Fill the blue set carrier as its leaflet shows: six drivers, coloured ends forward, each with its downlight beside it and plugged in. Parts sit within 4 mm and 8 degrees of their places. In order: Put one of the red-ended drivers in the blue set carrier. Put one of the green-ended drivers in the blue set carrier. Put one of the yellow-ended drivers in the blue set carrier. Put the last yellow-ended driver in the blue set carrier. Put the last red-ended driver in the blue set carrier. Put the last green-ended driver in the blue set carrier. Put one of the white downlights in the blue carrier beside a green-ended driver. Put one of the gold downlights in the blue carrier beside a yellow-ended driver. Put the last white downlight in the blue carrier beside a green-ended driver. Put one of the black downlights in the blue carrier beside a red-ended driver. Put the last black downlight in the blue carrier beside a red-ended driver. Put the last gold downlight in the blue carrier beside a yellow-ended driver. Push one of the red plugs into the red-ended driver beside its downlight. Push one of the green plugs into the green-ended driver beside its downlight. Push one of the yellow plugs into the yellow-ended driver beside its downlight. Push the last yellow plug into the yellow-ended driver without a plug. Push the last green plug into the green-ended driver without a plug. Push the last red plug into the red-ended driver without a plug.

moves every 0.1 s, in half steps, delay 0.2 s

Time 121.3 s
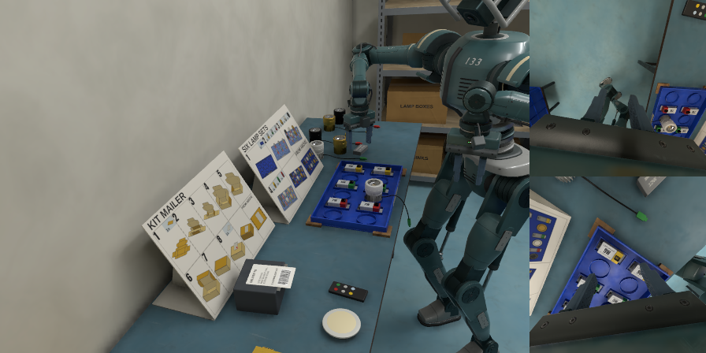C528 R571673621500600500588500548076e595605693 L611641479500600500415500553039e675599442

R482500576500464500504
R482500576500464500500
R482500576500462500497
R482500576500462500500
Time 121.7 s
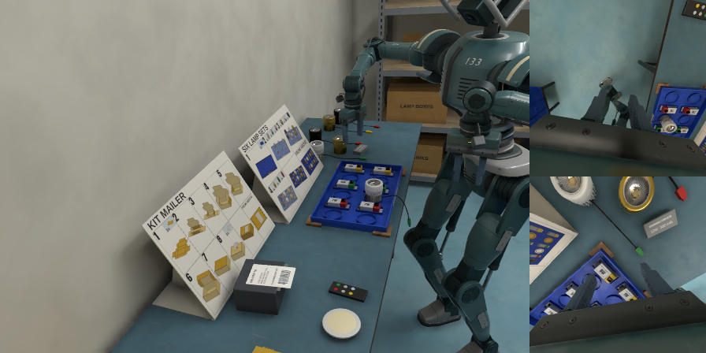C528 R567673638500600500572500570080e608602701 L611641479500600500415500553039e675599442

R482500576502464501500
R483502574502466501500
R484508568500468500500
R488520555500478500500
